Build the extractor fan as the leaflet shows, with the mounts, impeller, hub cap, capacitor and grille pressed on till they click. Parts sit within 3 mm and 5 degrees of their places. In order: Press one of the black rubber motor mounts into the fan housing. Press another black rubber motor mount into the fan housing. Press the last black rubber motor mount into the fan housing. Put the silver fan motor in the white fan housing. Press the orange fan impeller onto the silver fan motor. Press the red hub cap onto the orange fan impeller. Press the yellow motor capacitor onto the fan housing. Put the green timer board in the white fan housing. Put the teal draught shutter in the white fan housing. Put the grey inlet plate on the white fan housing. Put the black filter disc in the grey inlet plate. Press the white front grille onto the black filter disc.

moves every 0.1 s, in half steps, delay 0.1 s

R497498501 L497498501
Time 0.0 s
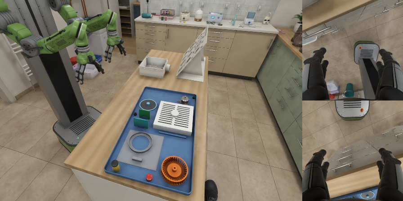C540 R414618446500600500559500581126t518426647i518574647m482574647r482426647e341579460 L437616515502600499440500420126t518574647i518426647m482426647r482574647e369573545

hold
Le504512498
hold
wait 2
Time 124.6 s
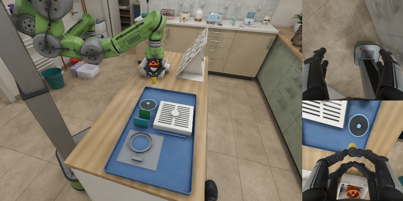C540 R506605441499600499400499495019t518483646i518518646m482505646r482495646e436570424 L389629553501600502567500425126t518574647i518426647m482426647r482574647e346589493

R510504611501492498500e527490539
R510502611503494499500e528486542
R508504610503494499500e529482544 Le500502500
R510506611503492499500e529478547 Le502504501
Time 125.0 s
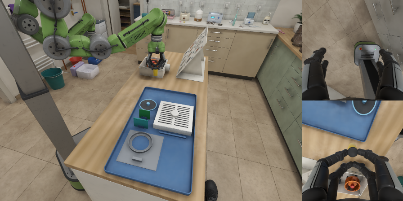C540 R508606464499600499400499490019t518483646i518518646m482505646r482495646e442566432 L389629554501600502567501425126t518574647i518426647m482426647r482574647e346589493

R510506611501492498500e532486551
R510506611501494498500e533492556
R509506612504494498500
R509506608504494498500
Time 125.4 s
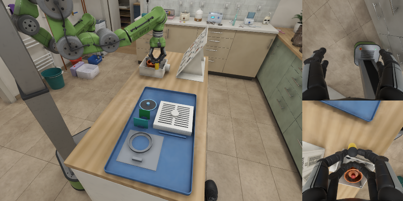C540 R510608487499600498401499485019t518483646i518518646m482505646r482495646e449563444 L389629554501600502567501425126t518574647i518426647m482426647r482574647e346590493

R507504590504494498500
R505502567503496499500
R502500534
R501498510
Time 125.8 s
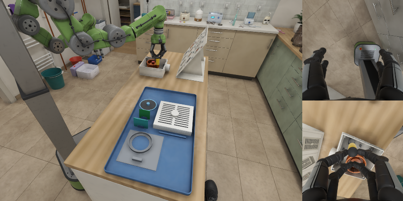C540 R512609503499600499402498482019t518483646i518518646m482505646r482495646e453561453 L389629554501600502567500425126t518574647i518426647m482426647r482574647e346590493

R499498497501498498500
R500498496501498498500
R499498497
R498502499
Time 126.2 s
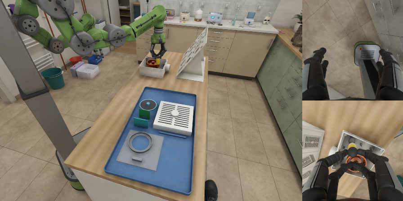C540 R512609502499600499402499482019t518483646i518518646m482505646r482495646e453562453 L388629553501600502567500425126t518574647i518426647m482426647r482574647e346590493

R498516499
R499532497
R499550497
R498560496501502498500
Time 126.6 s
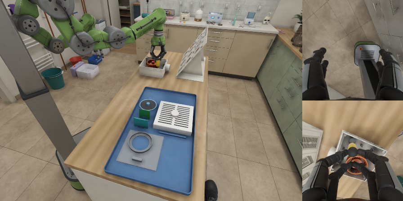C540 R512615502499600499402499481019t518483646i518518646m482505646r482495646e453565453 L389629554501600502567500425126t518574647i518426647m482426647r482574647e346590493

R498554496
R498540496
R498522499
R498508499500500500500
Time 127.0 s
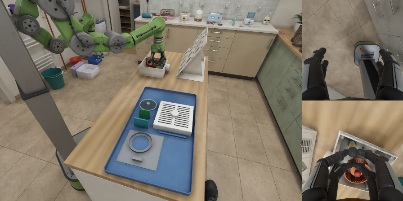C540 R512624502500600499402500482019t518483646i518518646m482505646r482495646e452570452 L389629554501600502567500425126t518574647i518426647m482426647r482574647e346590493

R498498499
hold
hold
Rt501518492
R499498497
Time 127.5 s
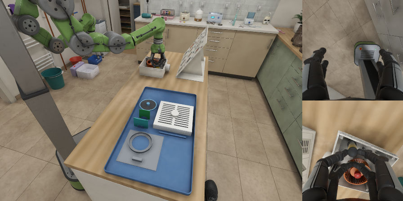C540 R512624502500600499402500482019t518483646i518518646m482505646r482495646e452570452 L389629554501600502567500425126t518574647i518426647m482426647r482574647e346590493

hold
hold
hold
R501504498498500503500
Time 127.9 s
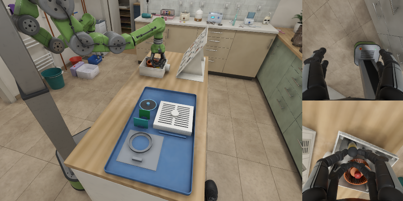C540 R512624502500600499402500482019t519483646i518518646m482505646r482495646e452570452 L389629554501600502567500425126t518574647i518426647m482426647r482574647e346590493

R503510499497500505500
R503516502
R502518501
R498520499
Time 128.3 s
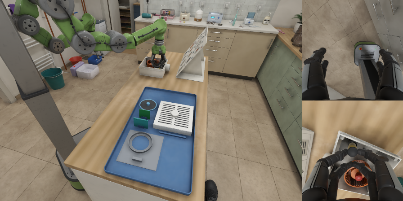C540 R513627502497600498402497482019t519483646i518518646m482505646r482495646e454570453 L389629554501600502567500425126t518574647i518426647m482426647r482574647e346590493

R499522497
R498524496
R498520499
R498518499
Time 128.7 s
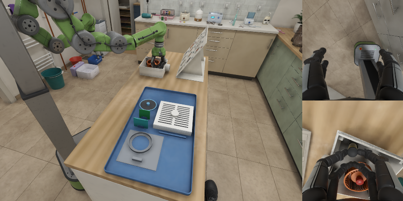C540 R513630502498600498402498482018t519483646i518518645m482505646r482495646e454571453 L388629553501600502567500425126t518574647i518426647m482426647r482574647e346590493

R499514497
R499498497
R498488496
R498488496502500501500
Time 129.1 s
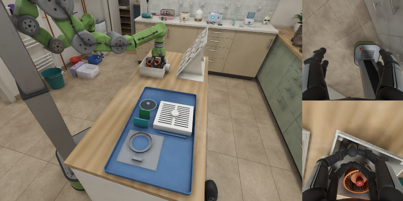C540 R512631502497600498402497482019t519483646i518518645m482505646r482495646e454571453 L389629554501600502567500425126t518574647i518426647m482426647r482574647e346590494

hold
hold
hold
Rt499518492i501473487
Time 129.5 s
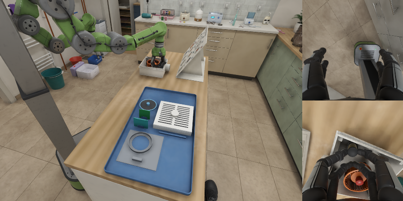C540 R512630502497600498402497482019t519483646i518518646m482505646r482495646e454571453 L389629554501600502567500425126t518574647i518426647m482426647r482574647e346590493

hold
Rt500512495i501482492m500482490r500518490
R500500500t500503499i500495499m500495498r500505498
R499492497t501499500i500501500m500501500r500499500
R497464493t500499500i500501500m500501500r500499500
